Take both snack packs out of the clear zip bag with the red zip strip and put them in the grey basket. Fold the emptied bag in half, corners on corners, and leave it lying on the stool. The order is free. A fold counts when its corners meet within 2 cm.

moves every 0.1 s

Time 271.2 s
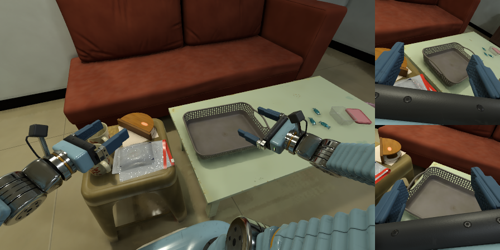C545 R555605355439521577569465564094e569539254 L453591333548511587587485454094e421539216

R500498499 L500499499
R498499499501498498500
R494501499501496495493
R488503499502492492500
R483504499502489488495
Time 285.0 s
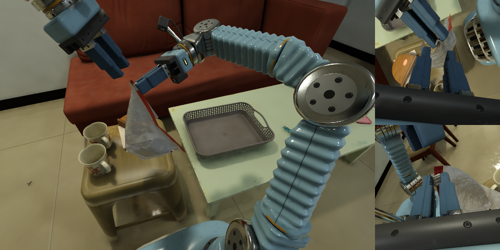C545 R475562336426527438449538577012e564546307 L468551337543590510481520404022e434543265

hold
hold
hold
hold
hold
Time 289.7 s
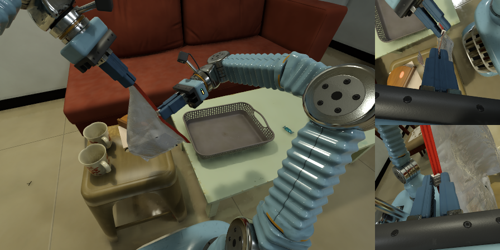C545 R487584336426527438449538577012e568546305 L471560339553584507481520404002e429543262

R519533498
R519533499
R519532499
R519533499
R519532499
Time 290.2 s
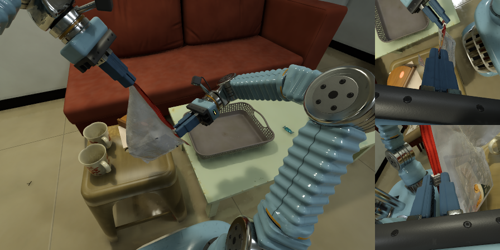C545 R496602336426527438449538577012e571549307 L471560339553584507481520404002e429543262

R518531499
R517529499
R513523499
R510517499
R508512499e507507506
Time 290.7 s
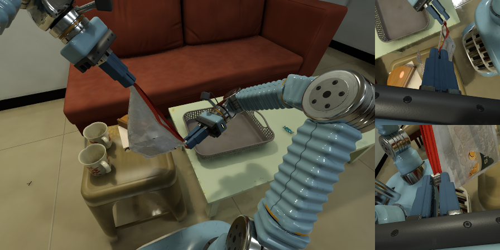C546 R503614336426527438449538577012e574553311 L471560339553584507481520404002e429543262

R507511499
R506509499
R504507499
R502503499
hold
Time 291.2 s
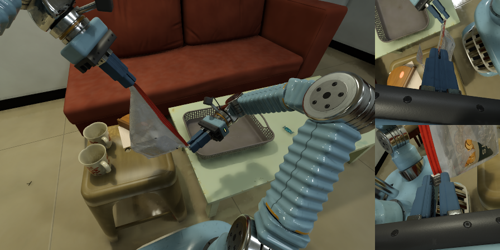C546 R506619335426527438449538577012e577555313 L471560339553584507481520404002e429543262

hold
hold
hold
hold
hold
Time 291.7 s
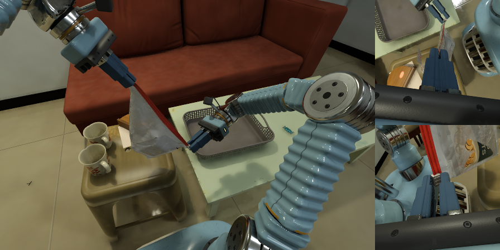C546 R506619335426527438449538577012e577555313 L471560339553584507481520404002e429543262

hold
hold
hold
hold
hold
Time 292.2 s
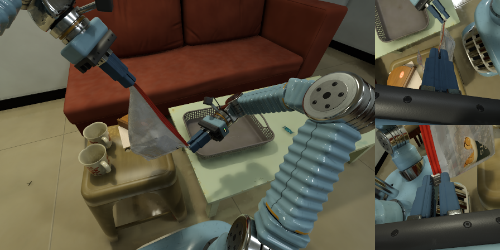C546 R506619335426527438449538577012e577555313 L471560339553584507481520404002e429543262

R500499499500500500514
hold
hold
hold
R502498501
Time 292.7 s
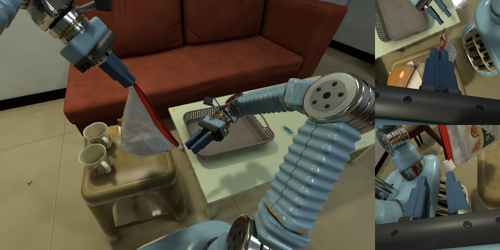C546 R506619335426527438449538577026e577555313 L471560339553584507481520404002e429543262

R506496505
R507498509501501501500 L500497499
R505502513503504503500 L500495499
R500509514505507505500 L500493499
R493514513507510507500 L500491498
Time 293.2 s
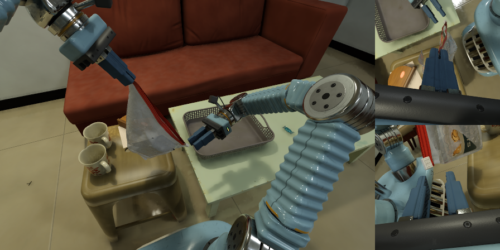C545 R508621341421526444453532582026e578557314 L471558339553584507481520404002e430543263

R487519512509513509500 L499490498
R484521511509514510500 L499490499
R482521511509513509500 L499490499
R479519508509513509500 L500491499
R474516504508511508500 L500492499
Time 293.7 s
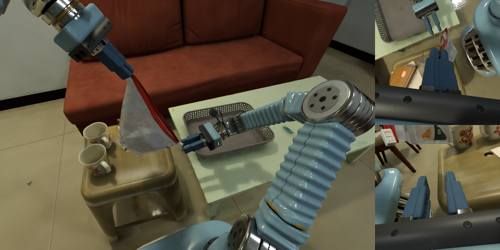C546 R498632347407518467469512594026e582562318 L471554339553584507481520404002e431544265

R468514499507509506500 L500493499
R464512495505508505500 L499494499
R463510493505508505500 L499494499
R468508494504507504500
R477505495503504503500 L500497499
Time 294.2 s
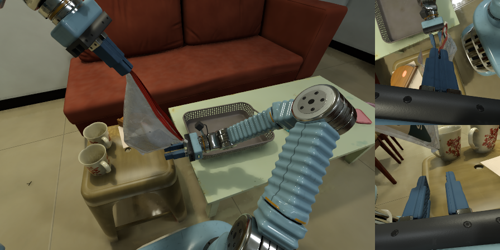C546 R482638345403511481481502598026e582570326 L471552339553584507481520404002e432544267

R487502497502502501500
R494500498
hold
hold
hold
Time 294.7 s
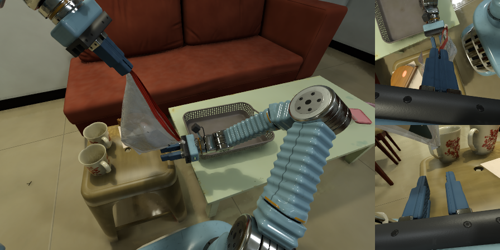C546 R479639344402511482482500598026e582572327 L471552339553584507481520404002e432544267

hold
hold
L499497498
hold
L499497498
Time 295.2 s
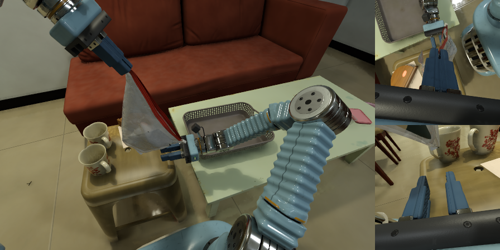C546 R479639344402511482482500598026e582572327 L471552338553584507481520404002e432544267

hold
hold
hold
hold
hold
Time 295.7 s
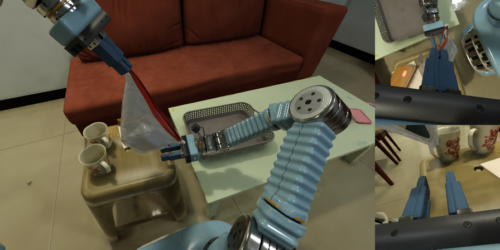C546 R479639344402511482482500598026e582572327 L471552338553584507481520404002e432544267

hold
hold
hold
hold
hold
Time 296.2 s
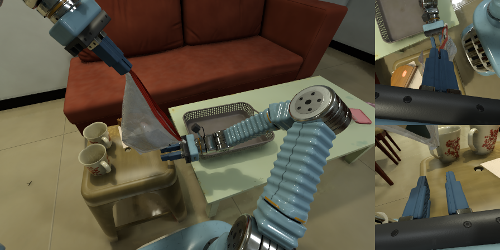C546 R479639344402511482482500598026e582572327 L471552338553584507481520404002e432544267

hold
hold
hold
hold
hold
hold
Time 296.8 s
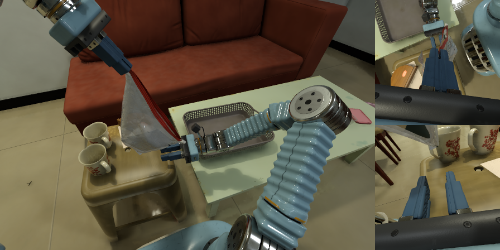C546 R479639344402511482482500598026e582572327 L471552338553584507481520404002e432544267

R494497497497499502500
R487496495494496503503
R479494493490493504500
R474493492487491505493
R472492491486491505500e485523522
